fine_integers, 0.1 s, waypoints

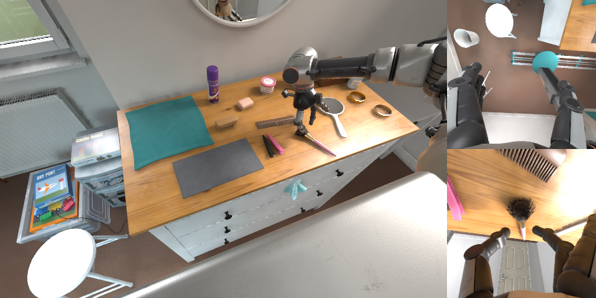R 485 -497 62, -38 -18 -91, 41 -91 0, 38, tips 0 -29 145, 23 103 129, 0 27 146, -23 103 129. L 324 429 387, 0 0 -100, 0 -100 0, 126, tips 0 76 145, 23 -74 147, 0 -74 147, -23 -74 147. Base. Head -20 55. Camera 118 -25 630, 54 -20 -82, -35 -94 0
48539,-49666,6209,29128,6282,-6456,3778,0,-2892,14489,2303,10280,12890,0,2656,14624,-2303,10279,12891,32443,42937,38719,31407,0,1,12610,0,7574,14486,2303,-7409,14653,0,-7409,14652,-2303,-7410,14652,0,0,0,-3559,9585

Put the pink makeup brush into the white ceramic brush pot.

45812,-50988,2950,29085,6474,-6471,3755,0,-2884,14497,2303,10259,12814,0,2621,14658,-2303,10258,12814,32423,42888,38743,31420,-10,2,12610,0,7574,14486,2303,-7409,14653,0,-7409,14653,-2303,-7410,14652,37,-38,0,-3480,9595
